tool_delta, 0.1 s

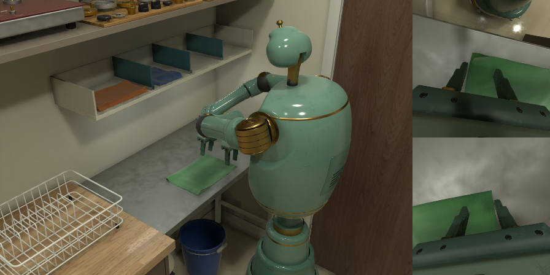R -9 1019 1740, -11 99 3, 61 4 79, 52. L 108 1020 1651, -3 100 -4, -61 -5 -79, 52. Base. Camera 1919, 0 48 88, 100 1 0

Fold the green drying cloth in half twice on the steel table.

R499503509499500500500 L500498510501500500500 B500500500
